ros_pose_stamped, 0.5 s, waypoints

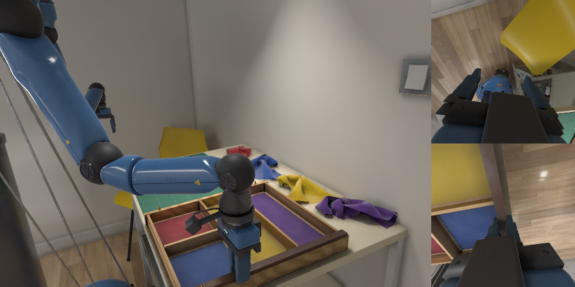R 418 -575 842, 0 0 -100, 0 -100 0, 17. L 245 639 905, 0 1 -100, 92 -39 0, 94. Base. Camera 195 -1021 1286, 37 88 -31, 91 -41 -7
right_pose: {position: {x: 0.4181, y: -0.5750, z: 0.8422}, orientation: {x: 1.000, y: 0.002, z: 0.000, w: 0.001}}
right_gripper: {position: 0.0171}
left_pose: {position: {x: 0.2450, y: 0.6389, z: 0.9050}, orientation: {x: -0.833, y: -0.553, z: -0.001, w: 0.004}}
left_gripper: {position: 0.0940}
base: {forward: 0.0000, left: 0.0000, turn_left: 0.000}

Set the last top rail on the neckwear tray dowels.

right_pose: {position: {x: 0.4181, y: -0.5750, z: 0.8420}, orientation: {x: 1.000, y: 0.003, z: 0.002, w: 0.001}}
right_gripper: {position: 0.0401}
left_pose: {position: {x: 0.2449, y: 0.6388, z: 0.9054}, orientation: {x: -0.833, y: -0.553, z: -0.001, w: 0.004}}
